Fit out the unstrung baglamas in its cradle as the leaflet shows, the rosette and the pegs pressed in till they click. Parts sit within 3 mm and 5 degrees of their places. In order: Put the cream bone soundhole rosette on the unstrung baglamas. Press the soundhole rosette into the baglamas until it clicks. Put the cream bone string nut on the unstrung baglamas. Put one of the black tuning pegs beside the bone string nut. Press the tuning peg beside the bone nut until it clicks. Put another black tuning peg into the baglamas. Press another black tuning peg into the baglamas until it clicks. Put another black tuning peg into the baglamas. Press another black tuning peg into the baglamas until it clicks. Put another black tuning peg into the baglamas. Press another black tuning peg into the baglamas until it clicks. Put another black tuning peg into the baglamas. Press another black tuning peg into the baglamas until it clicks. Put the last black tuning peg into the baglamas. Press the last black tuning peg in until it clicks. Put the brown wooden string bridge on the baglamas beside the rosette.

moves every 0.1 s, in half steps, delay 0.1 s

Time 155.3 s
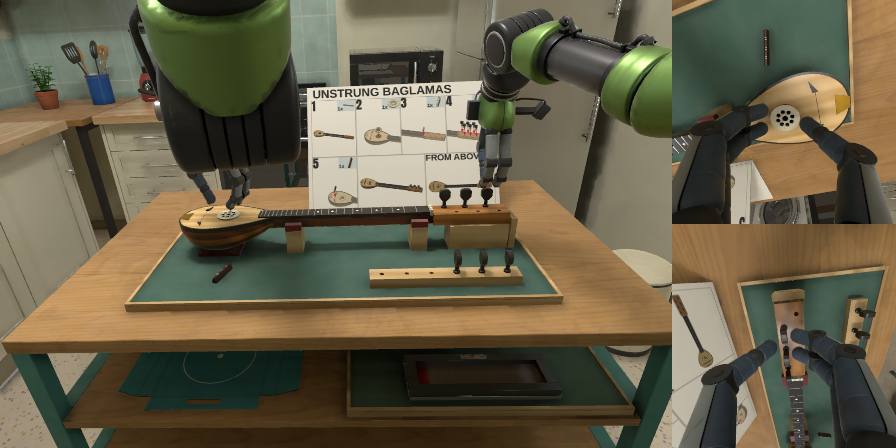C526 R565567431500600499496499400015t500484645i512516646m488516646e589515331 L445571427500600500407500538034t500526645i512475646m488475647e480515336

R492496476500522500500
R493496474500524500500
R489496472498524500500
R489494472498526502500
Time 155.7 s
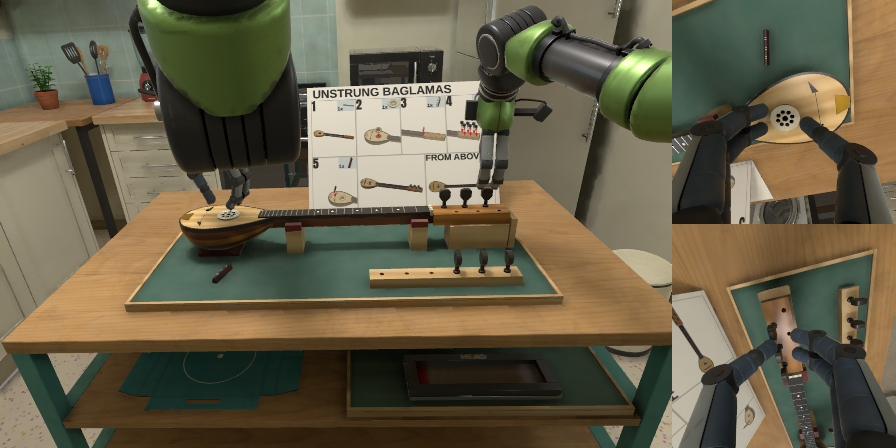C526 R563566427500600499484499401015t500484645i512516646m488516646e588516328 L445571427500600500407500538034t500526645i512475646m488475647e480515336

R489496472498528502500
R487496469500530500500
R485498469500532500500
R486498467500534500500
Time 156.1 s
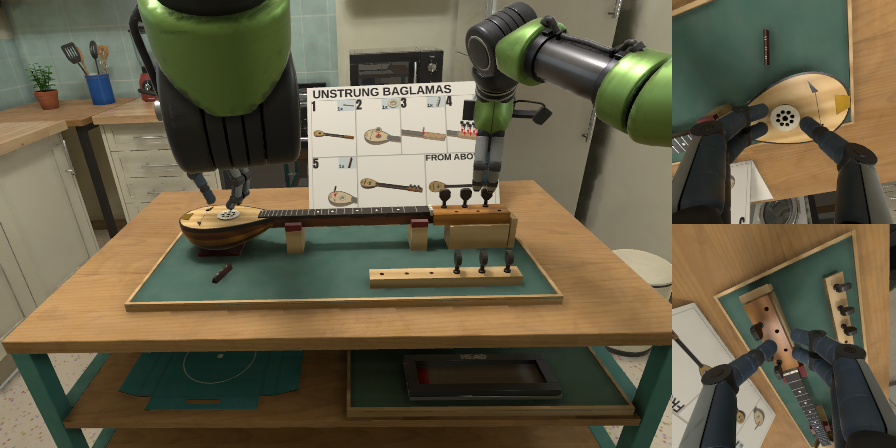C526 R561566423499600499468499405015t500484645i512516646m488516646e587517326 L445571427500600500407500538034t500526645i512475646m488475647e480515336

R486498467498536500500
R486502467498536500500
R484506467498538502500
R483510469498538502500
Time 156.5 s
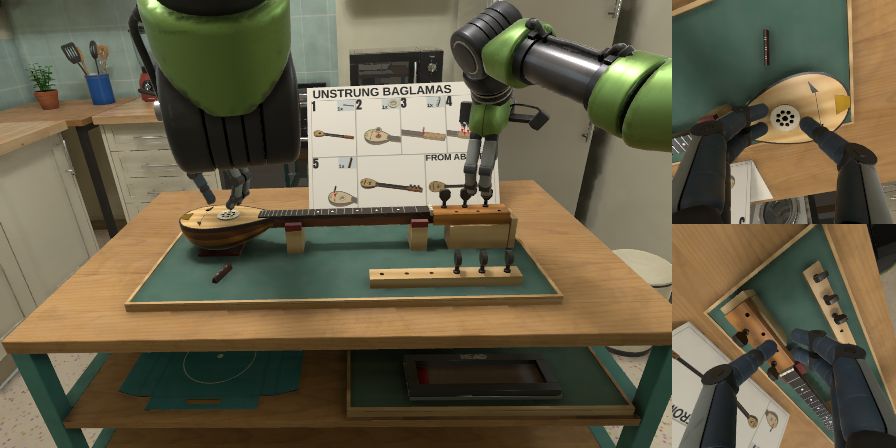C526 R558566417499600498446498416015t500484645i512516646m488516646e585517324 L445571427500600500407500538034t500526645i512475646m488475647e480515336

R483512469498540502500
R483514470498540500500
R483516469498540500500
R483516469500540500500
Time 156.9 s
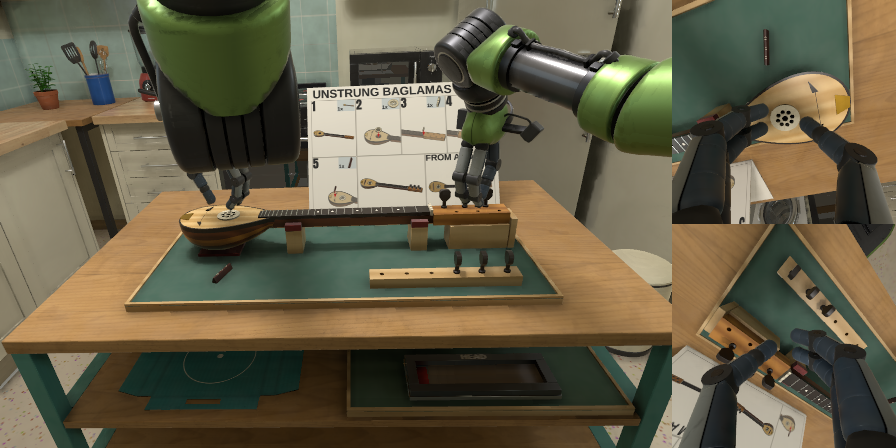C526 R555568413498600498430497428015t500484645i512516646m488516646e584517324 L445571427500600500407500538034t500526645i512475646m488475647e480515336

R486516467500540502500
R485516469500540502500
R485518469498540502500
R485518471498540500500
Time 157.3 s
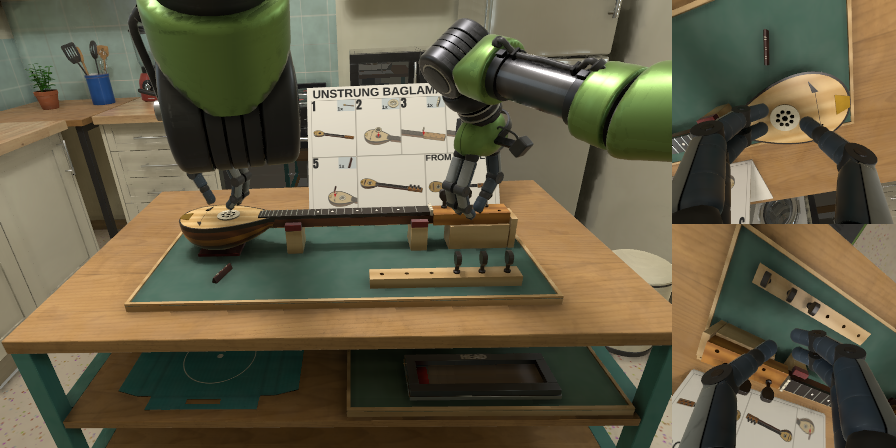C526 R551571407496600498414496449015t500484645i512516646m488516646e582517324 L445571427500600500407500538034t500526645i512475646m488475647e480515336

R485518471498538500500
R485518473500536500500
R485518473500536502500
R487516473500536502500
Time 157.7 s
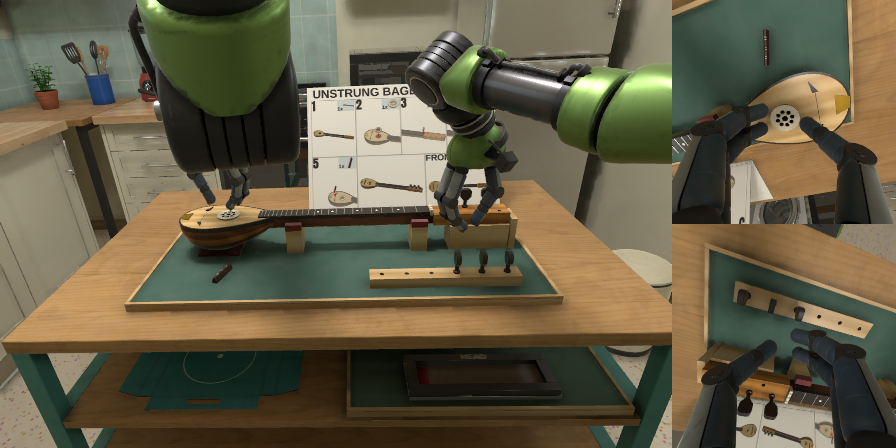C526 R549575403496600499405496469015t500484645i512516646m488516646e580516324 L445571427500600500407500538034t500526645i512475646m488475647e480515336

R489516472500536500500
R489514474500536500500
R490516476500534500500
R491516480500528500500
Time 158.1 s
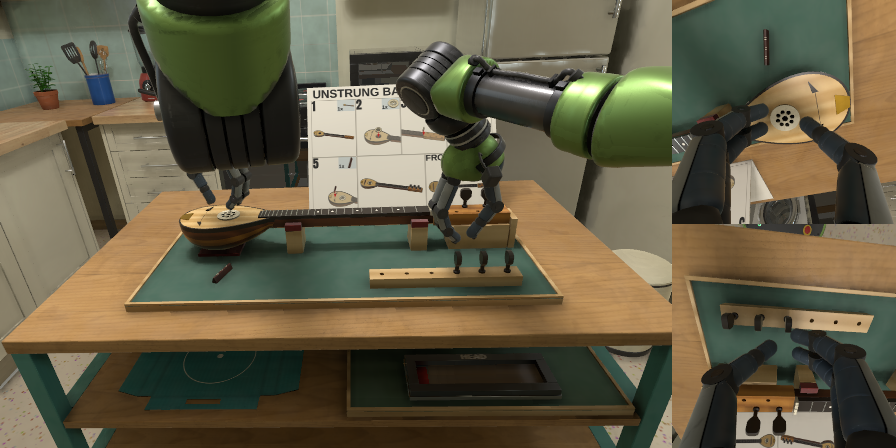C526 R546577399496600500401496487015t500484645i512516646m488516646e579516324 L445571427500600500407500538034t500526645i512475646m488475647e480515336

R495518483500522500500
R496520487498516500500
R499520492
R501520496500506502500
